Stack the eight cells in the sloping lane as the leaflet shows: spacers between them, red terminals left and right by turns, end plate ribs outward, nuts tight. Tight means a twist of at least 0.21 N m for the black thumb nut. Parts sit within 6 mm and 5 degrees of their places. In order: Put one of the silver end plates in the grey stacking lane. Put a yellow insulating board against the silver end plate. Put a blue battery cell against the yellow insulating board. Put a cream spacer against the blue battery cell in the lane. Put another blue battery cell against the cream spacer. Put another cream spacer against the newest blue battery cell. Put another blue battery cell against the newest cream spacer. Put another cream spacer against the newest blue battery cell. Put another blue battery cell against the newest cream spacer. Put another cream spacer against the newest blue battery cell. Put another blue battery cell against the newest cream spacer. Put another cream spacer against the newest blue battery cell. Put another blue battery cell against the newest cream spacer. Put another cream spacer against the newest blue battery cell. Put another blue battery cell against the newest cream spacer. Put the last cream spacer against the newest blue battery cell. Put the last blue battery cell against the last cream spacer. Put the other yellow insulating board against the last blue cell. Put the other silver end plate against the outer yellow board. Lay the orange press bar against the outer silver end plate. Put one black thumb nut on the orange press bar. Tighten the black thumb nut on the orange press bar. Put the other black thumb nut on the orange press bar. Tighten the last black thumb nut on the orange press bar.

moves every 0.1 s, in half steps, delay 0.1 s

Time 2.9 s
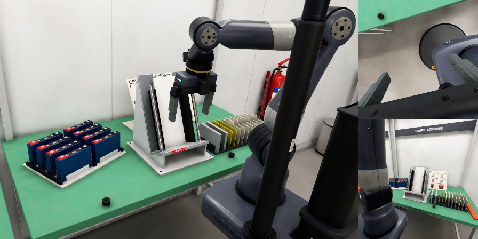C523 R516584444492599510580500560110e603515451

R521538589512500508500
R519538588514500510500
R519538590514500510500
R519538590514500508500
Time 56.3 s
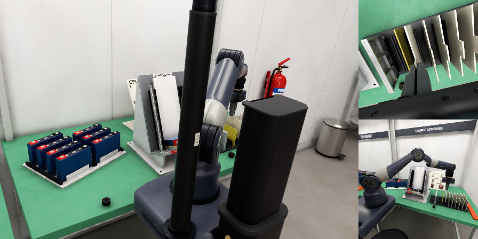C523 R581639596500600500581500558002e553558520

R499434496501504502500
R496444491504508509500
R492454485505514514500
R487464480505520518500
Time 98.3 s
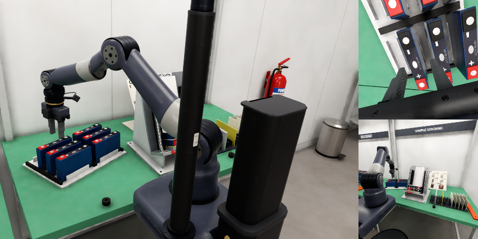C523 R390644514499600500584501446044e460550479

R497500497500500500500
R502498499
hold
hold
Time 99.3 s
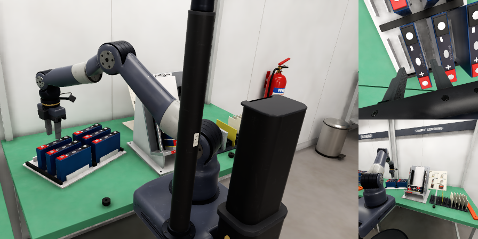C523 R388645514500600500584500446044e458553479

hold
R502504499
R504512499
R504526499
R502538499
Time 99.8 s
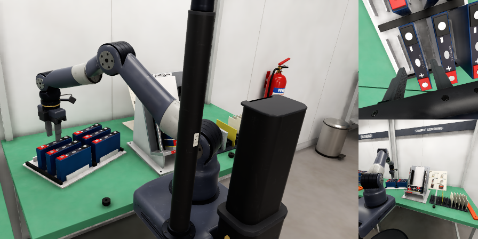C523 R388647513500600500584500446044e458553479

R502544499
R502542501
R502532501
R502518501
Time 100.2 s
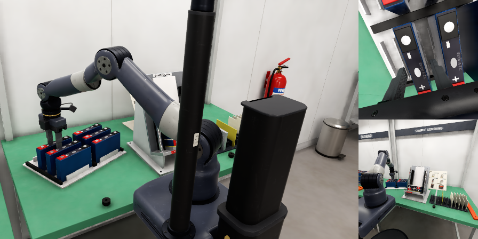C523 R388657513500600500584500446044e455557480

R502510501
hold
hold
R502496499500500500460
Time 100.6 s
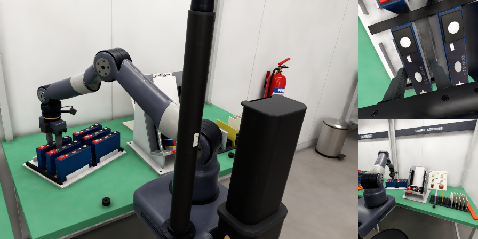C523 R388659514500600500584500446044e454559481

R502496499500500500460
R502498499500500500460
R504498499499500502466
hold
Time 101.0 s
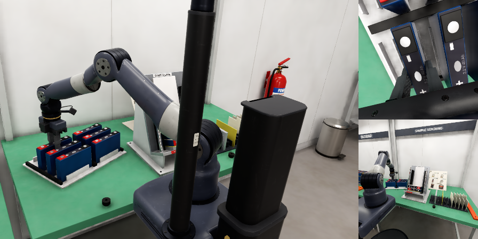C523 R388659513500600500584500446027e454559481

R502498501500500500500
hold
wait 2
R502488499
R504476499
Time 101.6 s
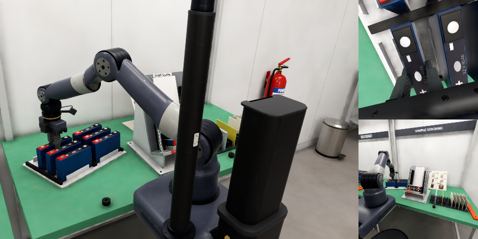C523 R388659513500600500584500446027e455559481

R502454501
R502438501
R501426498
R501426498
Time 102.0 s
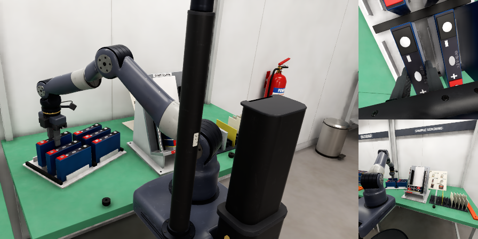C523 R388652513500600500584500446027e456555480

R502428499499500504500
R508434500498500508500
R519432497498498516500
R533432493498494522500
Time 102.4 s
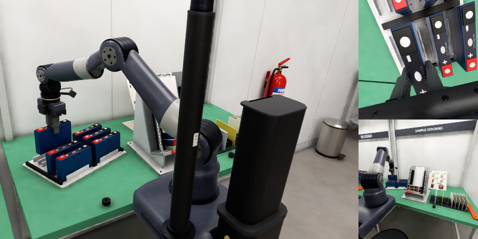C523 R388638513497600499584502446027e461548478

R550436491497494526500
R564444493495494526500
R574452494497496526500
R581458493497498524500
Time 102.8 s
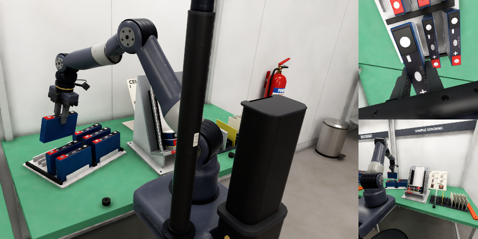C523 R398626512479598496585516449027e476533475

R584464490499498520500
R582468489500498516500
R581470491502500517500
R584472490502502517500
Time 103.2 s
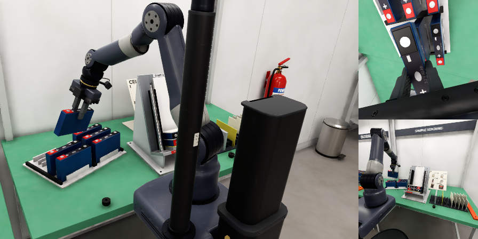C523 R415619510464593494582529451027e494521469

R586474489502502515500
R584476488503502513500
R582478488505504514500
R584480488505506514500
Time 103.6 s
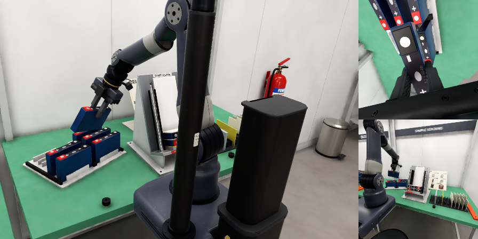C523 R432614508453588496578539450027e510515461

R586484491505506512500
R589484494507506512500
R589486494509508511500
R587486493509510511500
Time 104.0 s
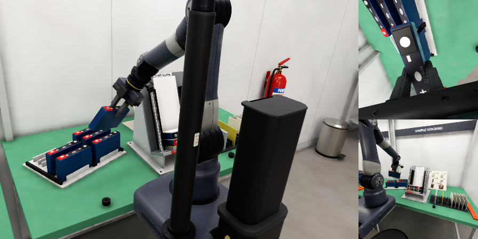C523 R451612506445583502571548449027e523512450

R587488495509510511500
R588490497510512509500
R589494500512514508500
R588496504514516508500
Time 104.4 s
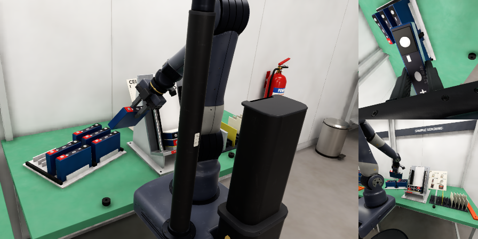C523 R470610505440579513563557448027e530512435

R587500509516518509500
R585504515517520507500
R584508525517520505500
R583510538518520503500
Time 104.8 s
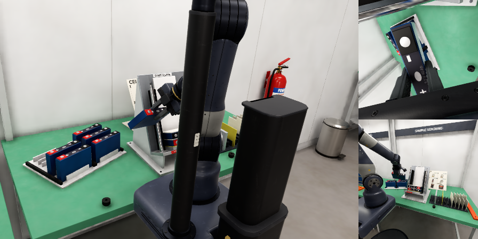C523 R488610506439573530553567447027e527514423

R578514547516520502500
R573518551513520504500
R571524557515520504500
R568524562516520502500
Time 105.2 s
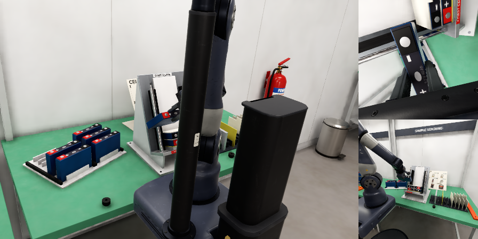C523 R505614515443567548544574449027e522513433

R561526563514520502500
R552524558513518504500
R542520545512514503500
R527512530508508500500
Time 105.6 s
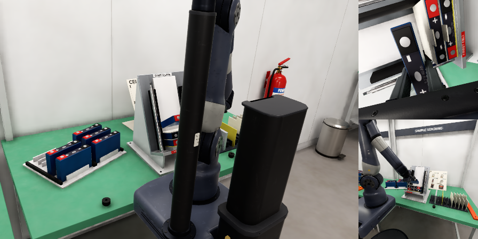C523 R518620528451561563536579451027e529512452

R512504516504504501500
R503498505
hold
hold
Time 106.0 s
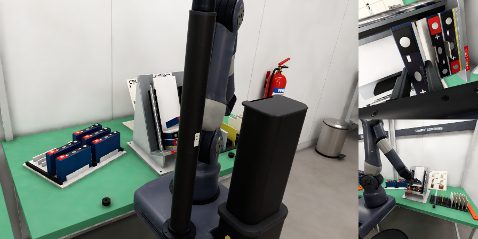C523 R522623533454559566534581451027e532513458

hold
R500496500503500503500
R498496499
hold
hold
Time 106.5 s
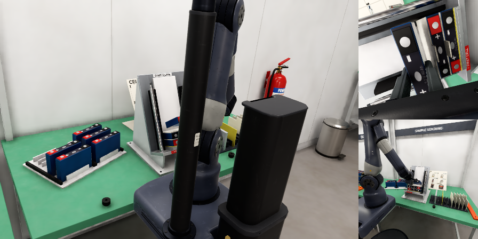C523 R522623533453558566533581452027e533513459

hold
R497502503
R493508510504500501500
R491516518
R488518522
